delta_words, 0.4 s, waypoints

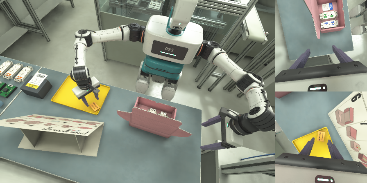R -214 767 408, 0 100 0, -73 0 -68, 59. L 358 634 178, -23 97 6, 29 1 96, 100. Base. Camera 1701, 7 84 54, 100 -8 0

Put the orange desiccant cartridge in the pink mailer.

R left 1 down 67 away 2 tipaway 0 close 5 L right 0 B500500500
